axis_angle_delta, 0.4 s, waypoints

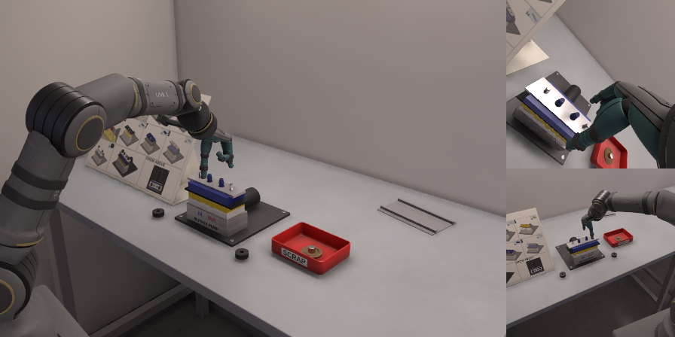R 569 124 1010, 1 0 -100, 99 11 1, 50, tips 13 -4 104, 13 80 107, 5 37 62. Base. Camera -79 -747 1459, 60 70 -38, 76 -65 0

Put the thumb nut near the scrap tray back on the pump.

position: -2.5 -8.8 -2.4; rotation: 0.02 -0.19 0.98 0.5; gripper: 3.0; thumb: 0.0 1.4 0.0; index: 0.0 -1.1 -0.1; middle: 0.0 0.0 0.0
base: 0.0 0.0 0.0
